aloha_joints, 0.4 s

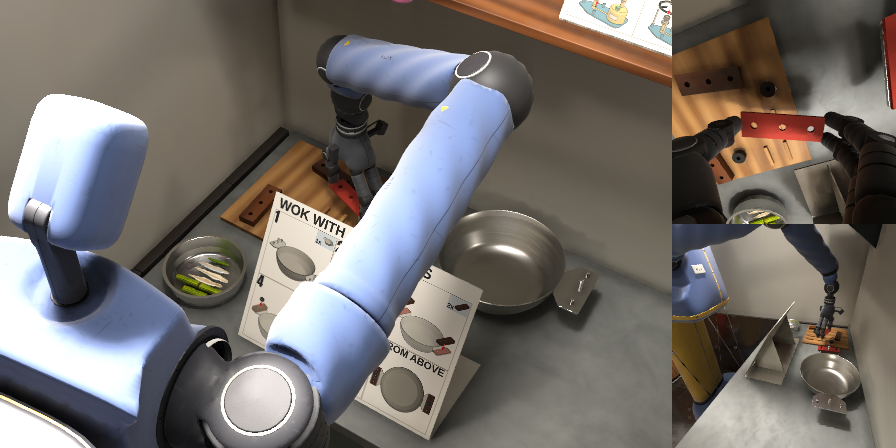R joints 103 10 -123 83 -61 16 -77, 846 22 99, 0 0 -100, -50 -86 0, 106, tips 0 -67 177, 15 62 178, -15 62 178. Torso joints 715. Base. Camera -450 -597 1549, 61 31 -73, 44 -90 -1
[1.793, 0.171, -2.140, 1.441, -1.071, 0.281, -1.337, 0.70, 0.000, -0.067, 0.177, 0.015, 0.062, 0.178, -0.015, 0.062, 0.178, 0.715, 0.000, 0.000, 0.000]

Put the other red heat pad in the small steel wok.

[1.804, 0.219, -2.120, 1.460, -1.100, 0.275, -1.157, 0.60, 0.000, -0.061, 0.177, 0.015, 0.056, 0.178, -0.015, 0.057, 0.178, 0.715, 0.000, 0.000, 0.000]
